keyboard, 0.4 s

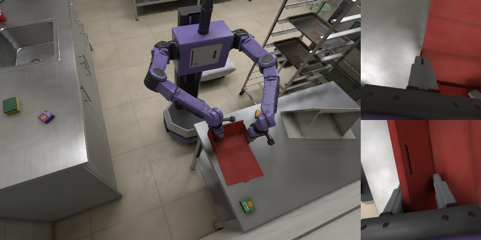R 264 966 510, 35 93 9, 27 -1 -96, 46. L 434 949 456, 0 100 0, -96 0 -27, 2. Base. Camera 1802, 3 85 52, 100 -3 0

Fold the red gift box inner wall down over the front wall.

R> a3 r3 w10 l1 x45 L> x2
